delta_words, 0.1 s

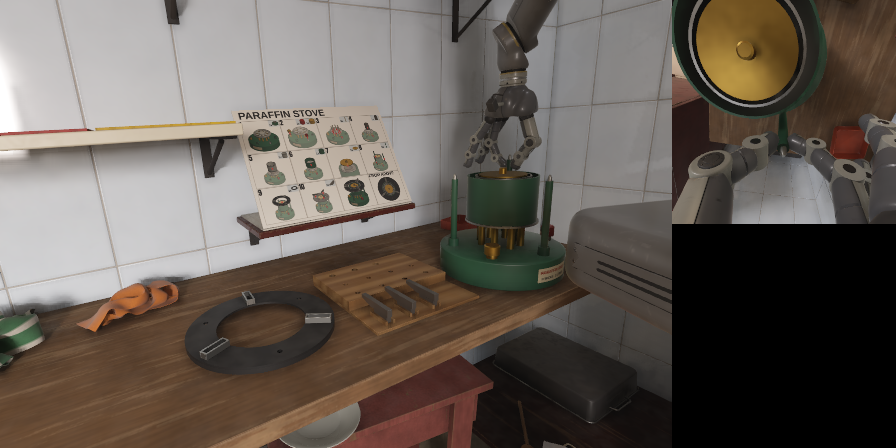R 424 109 931, 3 100 4, -60 -1 80, 7, tips 0 -17 175, 30 95 176, 0 13 177, -30 100 175. Base. Camera 355, -2 25 97, 100 6 0

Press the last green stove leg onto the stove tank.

R down 3 away 1 close 7t500519492i500500500m500471485r500500500 B500500500
